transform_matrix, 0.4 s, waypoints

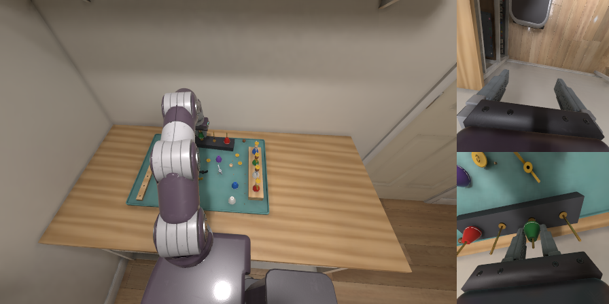R 134 -739 877, -1 -24 -97, 100 -7 0, 31. L 404 88 1075, 0 0 -100, 0 100 0, 94. Base. Head -86 52. Camera -54 -78 1588, 4 -61 -79, -100 -7 0
right matrix: 0.073 0.997 -0.013 0.134 0.968 -0.074 -0.238 -0.739 -0.238 0.005 -0.971 0.877; gripper: 0.031
left matrix: -1.000 0.000 -0.002 0.404 0.000 1.000 0.001 0.088 0.002 0.001 -1.000 1.075; gripper: 0.094
base: 0.000 0.000 0.000
head: -1.499 0.909

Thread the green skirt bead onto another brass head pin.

right matrix: 0.073 0.997 -0.013 0.135 0.969 -0.074 -0.237 -0.738 -0.238 0.005 -0.971 0.867; gripper: 0.028
left matrix: -1.000 0.000 -0.001 0.403 0.000 1.000 0.000 0.088 0.001 0.000 -1.000 1.075
head: -1.497 0.909
